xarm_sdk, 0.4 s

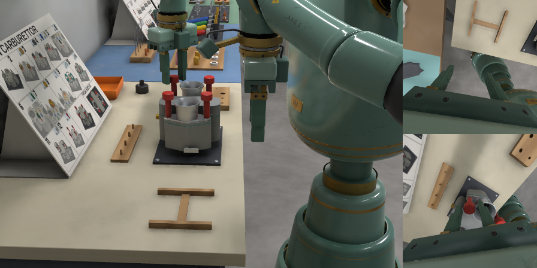R 390 -174 151, 0 0 -100, -89 -45 0, 36. L 325 246 193, 0 0 -100, -28 -96 0, 72. Base. Camera 590 1008 529, -20 -89 -40, -98 22 -1
right.set_servo_cartesian([389.7, -174.0, 150.8, -180.0, 0.1, -63.1])
right.set_gripper_position(281)
left.set_servo_cartesian([324.5, 245.6, 193.3, -179.9, 0.1, -16.2])
left.set_gripper_position(555)
base.move(0.0, 0.0, 0.0)

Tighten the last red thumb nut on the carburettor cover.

right.set_servo_cartesian([389.9, -174.8, 151.4, -179.9, 0.1, -13.0])
